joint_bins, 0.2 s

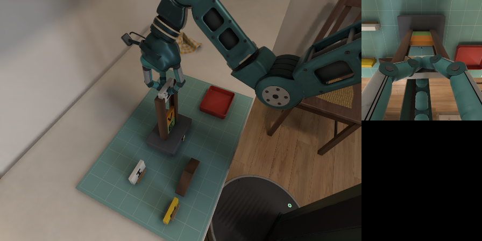R joints -10 26 99 38 -103 129, 510 140 254, 1 0 -100, -23 -97 -1, 5, tips 0 -5 152, 6 3 152, -18 10 151. Torso joints 798. Camera 216 394 664, 37 -41 -83, -74 -67 1

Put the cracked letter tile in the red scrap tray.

129 137 137 131 114 139 52 128 128 128 128 128 128 128 128 128 128
